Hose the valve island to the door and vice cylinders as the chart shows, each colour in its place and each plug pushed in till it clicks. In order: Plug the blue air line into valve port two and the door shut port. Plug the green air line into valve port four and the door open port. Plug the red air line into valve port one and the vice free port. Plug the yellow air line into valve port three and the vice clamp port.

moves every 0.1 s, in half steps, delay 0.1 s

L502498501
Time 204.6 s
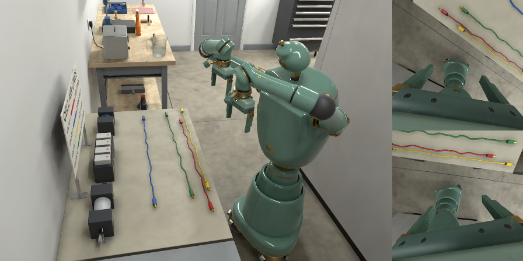C534 R538674603501600499447501585110e522647668 L549672523499600500446499584110e613628489

R502494501 L502494501
R504480501e509476505 L504480501e504482506
R506464502499500502500e514456509 L503464503499500502500e509464511
R505450504e518446508 L505448504e510452514
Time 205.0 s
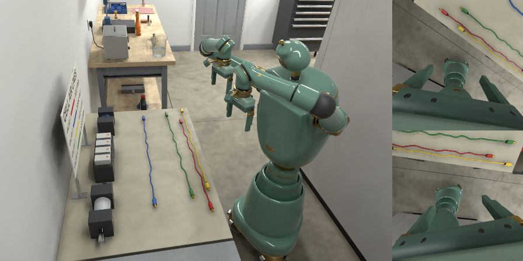C534 R538671603501600499447501585110e523645668 L549670523499600501446499584110e613627490

R503448503e516446508 L504446501e508452515
R500450500e515448505 L500452500e506456513
R498458499e511454504 L498460499e504460512
R500462500e511456504 L500462500e505460510
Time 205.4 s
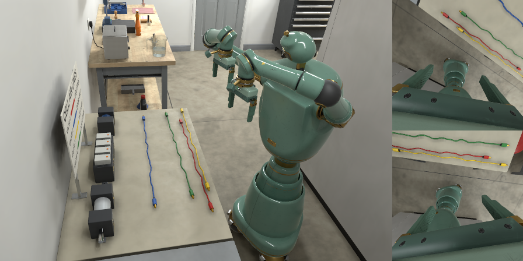C534 R539661604500600499447501585110e526634670 L549659524498600500446499584110e615617493

R502460501e511454504 L502458501e505458510
R502456501e511452504 L502456501e505458510
R501458498e511452504 L501458498e503460511
R499468497e509458503 L499468497e502466507
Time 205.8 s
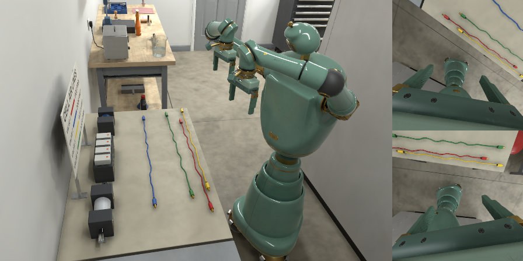C534 R539652604500600499447501585110e528624671 L549650524498600500446499584110e616608495

R498482499501500498500e505470504 L498484499501500498500e499476504
R498494499 L498496499
hold
hold
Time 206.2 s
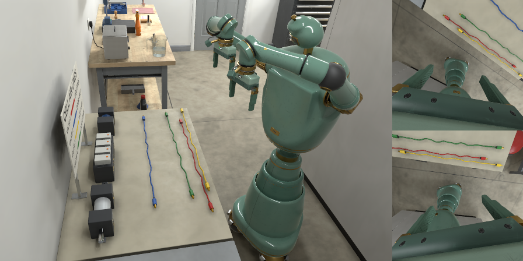C534 R538649603501600499447501585110e530618671 L549648523499600501446499584110e616603496

hold
hold
hold
B502500498
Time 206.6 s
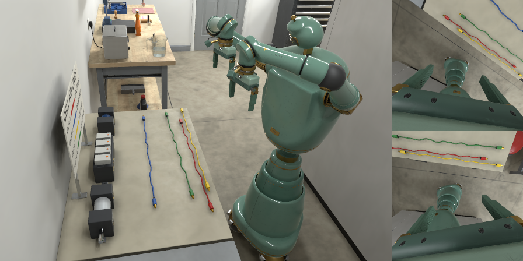C534 R538649603501600499447501585110e530618671 L549648523499600501446499584110e616603496

B505501496
B508501494
B511501491
B513501489
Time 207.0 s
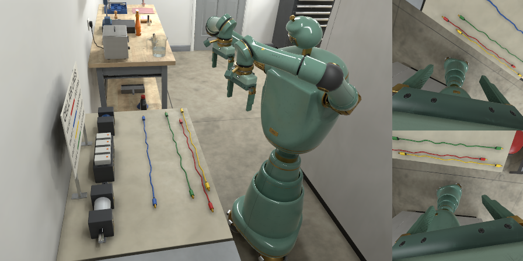C534 R537649603501600499448501586110e529618671 L546648523499600501447499585110e613603495

B516501488
B518502486
B520502484
B522502483
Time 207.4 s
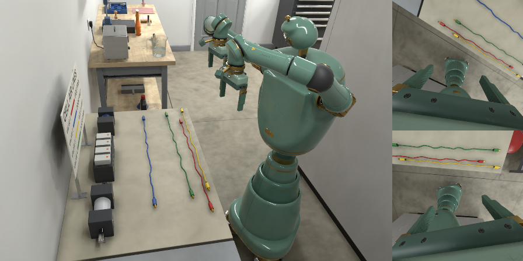C534 R531649603501600499452501588110e526618671 L537648523499600501451499587110e604603492

B523502482
B525502480
B526502479
B528503478
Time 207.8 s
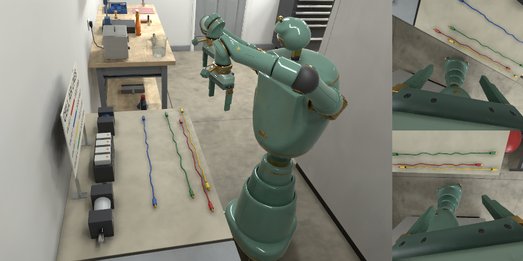C534 R523649603501600499457501590110e522618671 L525648522499600501455499589110e591603489

B528503478
B529502478
B529502477
B530503476
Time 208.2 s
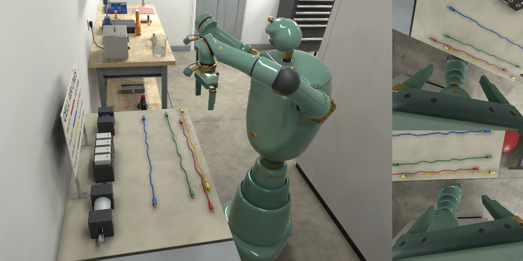C534 R514649603501600499462501593110e518618672 L511648523499600501461499592110e575603485

B529503477
B529502478
B528502478
B527502478
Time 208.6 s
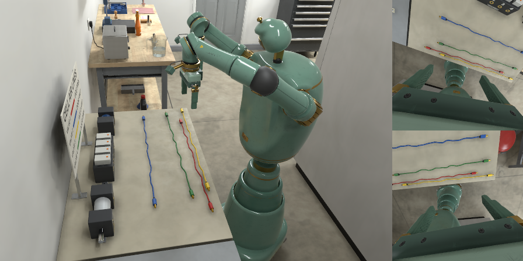C534 R505649605501600499469501595110e513618673 L496648524499600501467499595110e557603482

B526502480
B524502481
B523502482
B521502483
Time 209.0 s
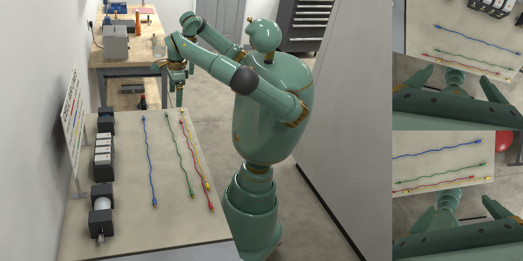C534 R497649606501600499474501597110e509618674 L483648527500600501473499596110e542603481

B519502485
B517502487
B514502489
B511501491
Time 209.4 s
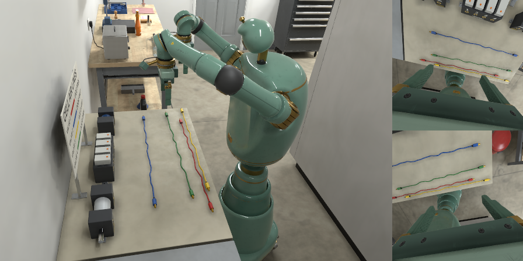C534 R491649608501600499478501598110e506618675 L474648529500600501477499597110e530603481

R504498501 B509501493
B507501495
B504500497
hold
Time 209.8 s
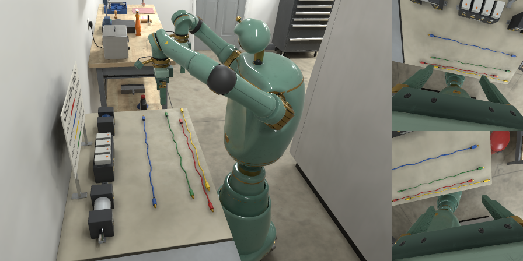C534 R488649609501600499480501598110e504618675 L470648530500600501479499598110e524603481

hold
hold
hold
hold
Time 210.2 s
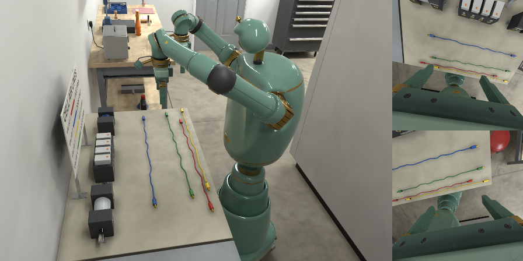C534 R489649609501600499480501598110e504618675 L470648530499600501479499598110e524603481

hold
hold
hold
L498500499
L494504498499500502500
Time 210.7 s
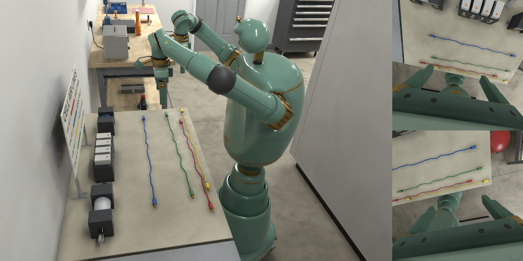C534 R488649609501600499480501598110e504618675 L470648530499600501479499598110e524603481

L490508499500500506500
L484512497499500508500
L478516495499502510500e499504497
L470520494498502512500e499504497
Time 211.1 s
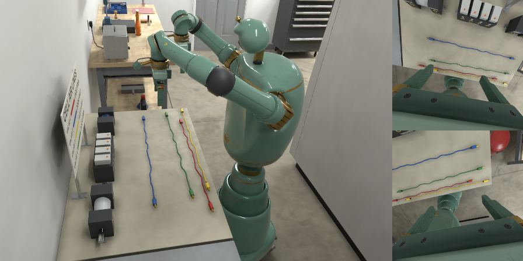C534 R488649609501600499480501598110e504618675 L467650530496600501479499598110e523604480

L466522495499502516500e497506495
L462526494498504518500e496510492
L454528491497506522500e496512492
L448528491497510527500e494514492
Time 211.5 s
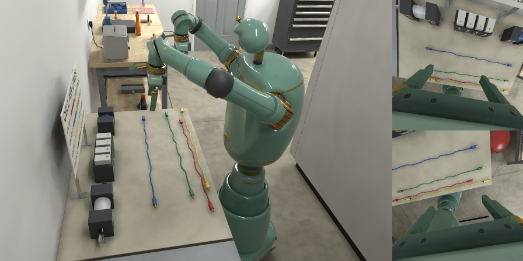C534 R488649609501600499480501598110e504618675 L460655528484599499482498598110e522606480

L444530492497512528500e495516490
L440530491494516530500e495516490
L437528494493520534500e495516490
L435524497494526538500e494518487
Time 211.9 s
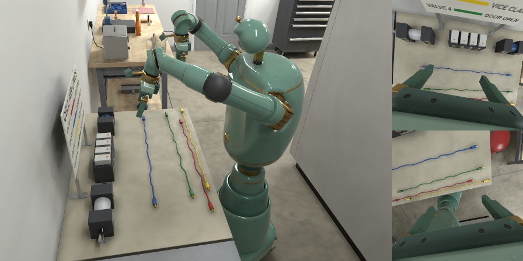C534 R488649609501600499480501598110e504618675 L447661527465594498492499600110e521609479

L434522501491530539500e494520487
L436520508491536541500e494522485
L440516516488542542500e494524485
L446508524485548544500e494524487
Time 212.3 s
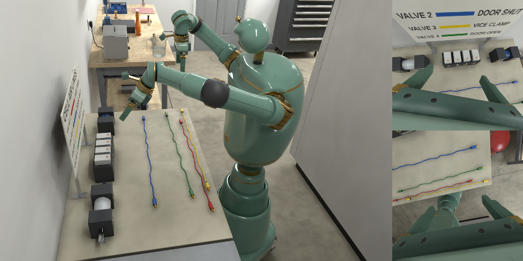C534 R488649609501600499480501598110e504618675 L434665528441581504515506599110e519613476

L451502532483552545500e493524489
L459494541482556547500e496522488
L469488549479562550500e496524486
L480482554475566551500e499522485
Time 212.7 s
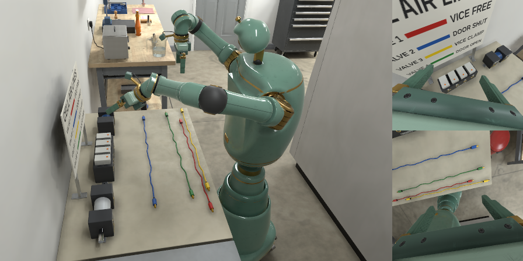C534 R488649609501600499480501598110e504618675 L424665536423560521545528585110e518618474

L493478559470568553500e496524488
L505476561467570554500e499524485
L518480561465570556500e498524487
L531486559460572556500
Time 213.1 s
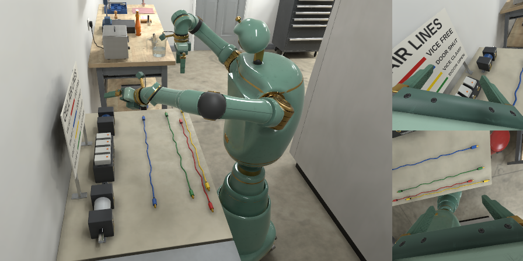C534 R488649609501600499480501598110e504618675 L424662549422539549561564546110e518622472

L543500554456572555500
L556514548454574556500
L563530538453572554500
L570548525452572549500e497524489
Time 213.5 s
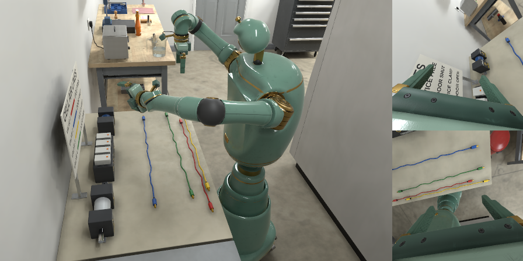C534 R488649609501600499480501598110e504618675 L435664559441531574539592493110e517626470

Re500500500 L574562512449572546500e499524489
Re500500500 L575578496446574543500e499524489
L573586478445570539500e501520492
L570596460444570536500e501520492
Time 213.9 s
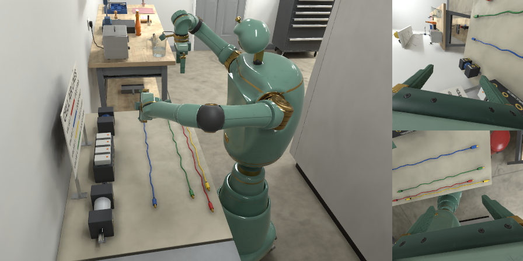C534 R488649609501600499480501598110e504618675 L450678560470547583494586449110e517631468

L563598445443568532500e500518494
L555598430443564525500e500520494
L547594417444560522500e500518494
L539584408446558518500e499516496
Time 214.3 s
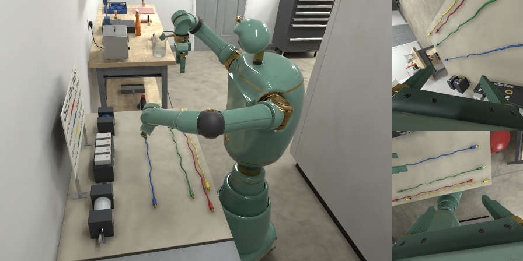C534 R488649609501600499480501598110e504618675 L462699547493574567450555434110e517635466

L532580399445554513500e499516497
L525568394446550509500e498514499
L518558394448544506500e501510498
L515548393448540504500e501514496
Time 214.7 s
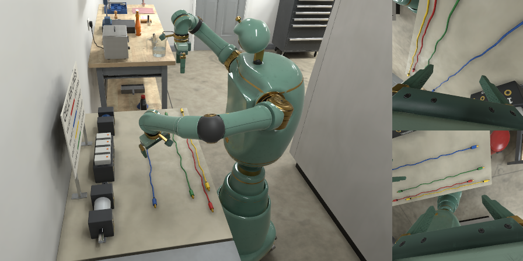C534 R488649609501600499480501598110e504618675 L468714526505593536422526443110e518638464

L509540396451536503500e501514496
L506528401455532502500e501512496
L504520404458528499500e501508498
L503512415461524497500e501510498
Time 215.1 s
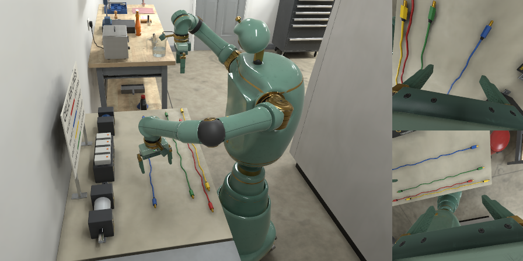C534 R488649609501600499480501598110e504618675 L469721504508600502409508459110e518641463

L501506422463520498500e497510501
L500502430467516497500e501510498
L500498437470514496500e500506500
L501498446473510497500e500506500
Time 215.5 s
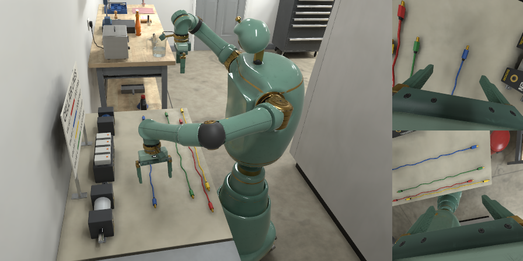C534 R488649609501600499480501598110e504618675 L470723489509597477404502471110e519643462

L500496456477508499500e500504500
L501496465482506498500e500506500
L501494471486506497500e501506498
L501496479490504499500
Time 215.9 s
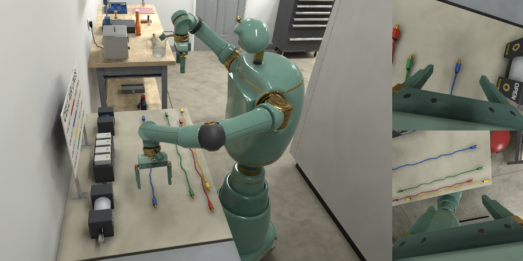C534 R488649609501600499480501598110e504618675 L470722480509592462403499476110e519645462

L501496485492502499500
hold
L501498498
hold
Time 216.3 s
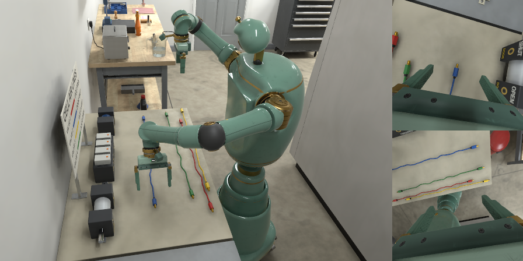C534 R488649609501600499480501598110e504618675 L469721477508590458403499478110e519645462

hold
R492512504501508503460 L502500501500500500460
R483528507503516505460 L502500501500500500460
R472544514504524506460 L502500501500500500460
R464554520506532508460 L500498500500500500460
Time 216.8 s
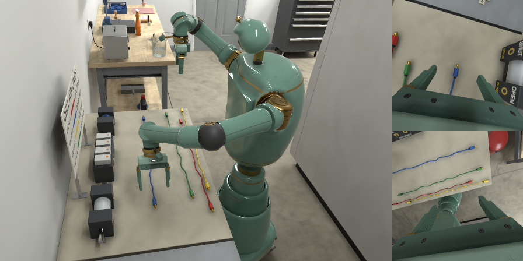C534 R487652609499600500486500599080e504619676 L470721477508590458402499478080e519645462

R460562525508536509464 L502498501500500500464
R460562525507536511500
R461562523505536510500
R461562521505536510500 L500498500
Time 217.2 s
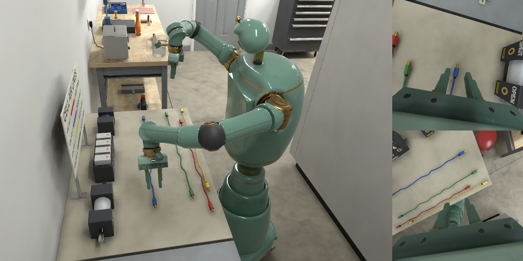C534 R479664614494600505510495599034e503625678 L470721477509590458402499478034e519645462

R459564522507536511500
R458564524507536511500
R458562524507536511500
R456560523507536511500
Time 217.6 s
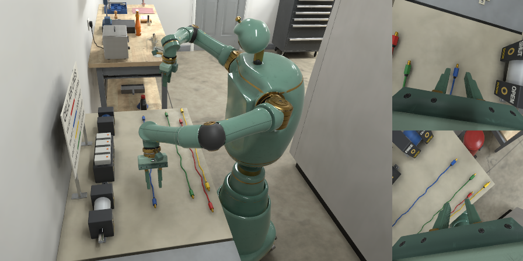C534 R470678618489599512536493593034e501631678 L470721477509590458403499478034e519644462

R457562522507536511500
R459560522505536510500
R459560522505534510500
R461560521507536511500
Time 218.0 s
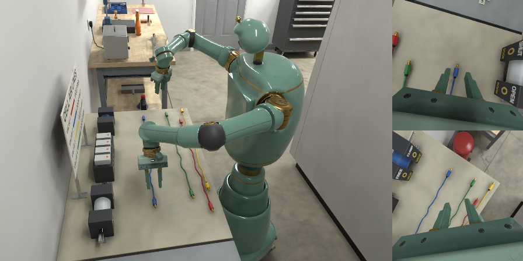C534 R461691622487597520559492580034e499637677 L470721477509590458402499478034e519644462

R461562521507536511500
R461562521507536511500 L500500500
R461562521505536510500
R461562521505536510500
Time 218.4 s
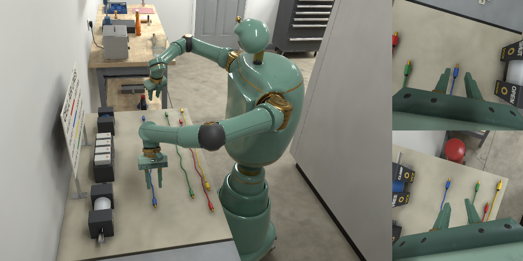C534 R453704627487595528578493562034e495643674 L470721477509590458402499478034e519644462

R461560521507534511500 L502502501
R463562522507536511500 L502506501
R463562522505536510500 L502522501
R464564520505534510500 L502536501
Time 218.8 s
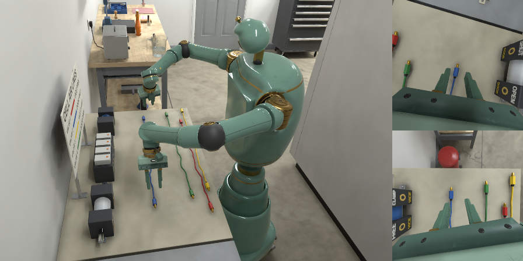C534 R444717631489593536592496539034e492650669 L470722478509590458402499478034e519645462

R470552513506528508500 L504538501
R480540510504520506500 L503532499
R490520505503510505500 L503516499
hold
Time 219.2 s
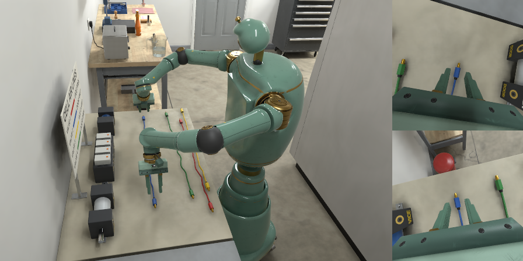C534 R438729634492591541598500519034e489657663 L470729478509590458403499478034e518649463

hold
hold
L500500500
hold
hold
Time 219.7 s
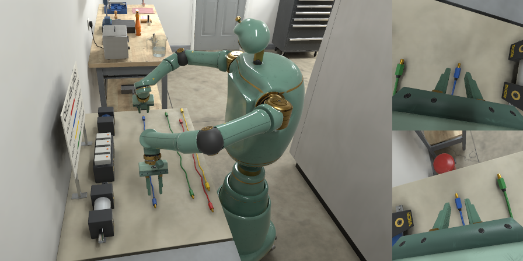C534 R438730635491590542598501518034e489658663 L470730478509590458403499478034e518650463

R502496501
hold
hold
hold
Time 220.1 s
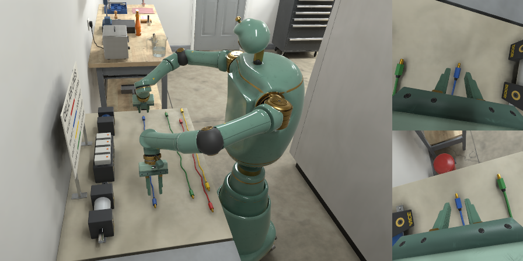C534 R438729635491590542598501518034e489657663 L470730478509590458402499478034e518650463

R499518502498498499500 L499516497500502500500
R497538501498496499500 L497536497502504501500
R497552503500496500500 L497552497500504500500
R499554502500496500500 L497552497
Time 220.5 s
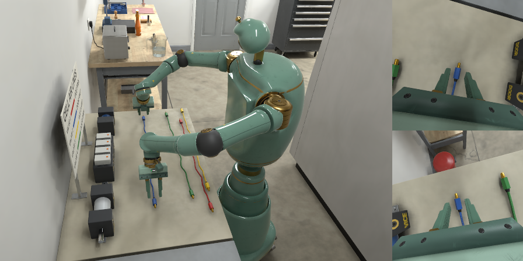C534 R437735635491591541598501519034e489660662 L469735477508591458402499479034e518652464

R502540501e499516491 L498540499499502502500
R502522501 L499522502
hold
R502502501
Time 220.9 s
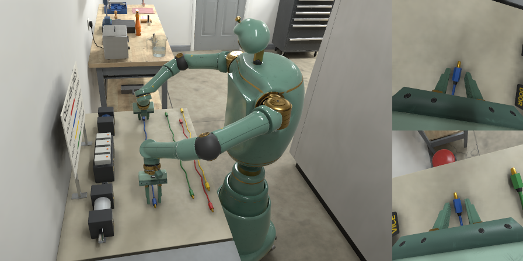C534 R437742635491591541598501521034e489663660 L469742477507590458402498481034e517658466

hold
R500500500500500500466 L501500498500500500466
hold
R502500501
L500500500
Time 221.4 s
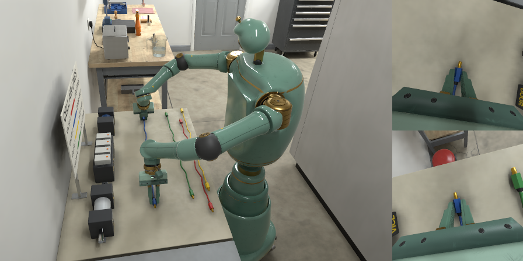C534 R437742635490591541598501521015e489664660 L469742477507590458402498481015e517658465

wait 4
R502502501
hold
hold
R501484498499492502500 L500482500501508498500
R499464491497482503500 L499464497499516497500
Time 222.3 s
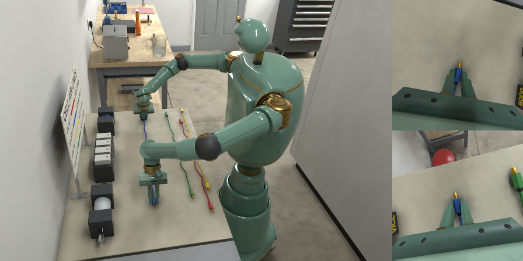C534 R437742635490591541598501521015e489664660 L469742477507590458402498481015e517658465

R494452468494472504500 L493452489499526497500
R489452439492466504500 L486452478497536497500
R485460413492462504500 L478460470497540497500
R485466398492460504500 L475468466497540497500e513482481
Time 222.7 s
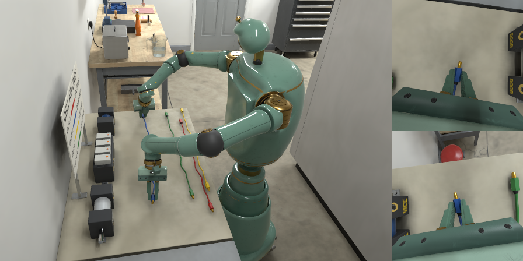C534 R436734629481592535592505538015e489659663 L467734475501590456400500499015e518651463

R488472391494460506500 L475472466497538495500
R491474389492460506500 L477472467497540495500
R492476392492460506500 L477474467497540497500
R493478394492460506500 L477478467497540497500
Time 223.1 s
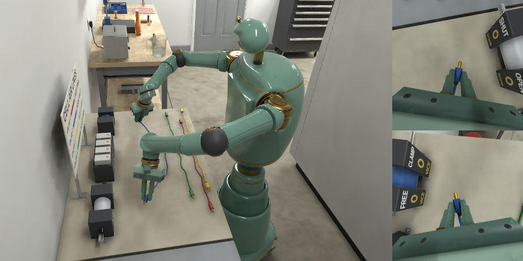C534 R434728607469592523578510562015e485657654 L461728468491589456404504527015e521647459

R497486394492460506500 L482486466497540497500
R504494394492460504500 L490494467497538497500
R508500393492460504500 L496500469497538497500
R511502392490460505500 L495500471497540497500
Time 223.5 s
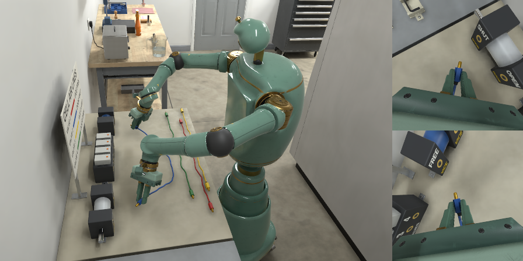C534 R433725586462592509557516581015e482657644 L457725461481589458416507553015e525645454

R512502394490460505500e496522454 L495502471497540497500
R511502396492462506500e497524451 L495502471497540497500
R513502392492460506500 L495504471497540497500
R513500392492460506500 L496502469497538497500
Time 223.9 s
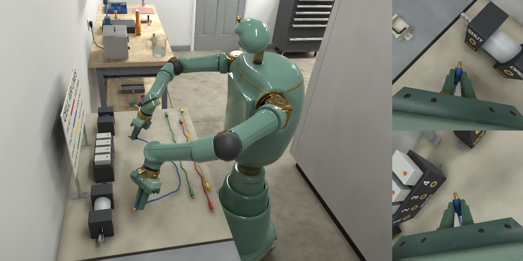C534 R436726563459591492531522593015e481660634 L456725455471588463435511575015e531644449

R512500394492460506500 L495502471499538496500
R511504398490460505500 L494504473499540496500
R497516419490462505500 L484518478497540497500
R482530441492462506500 L473528485497538497500
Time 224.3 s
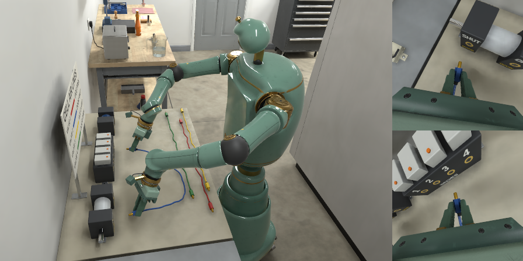C534 R438726541460588475502528596015e481663622 L454726450465589471459513590015e536645445

R469532466494472504500 L463530492497528497500
R465524484495484503500 L462524494498516499500
R476512496497492501500 L476514496500508500500
R487504500 L488504498
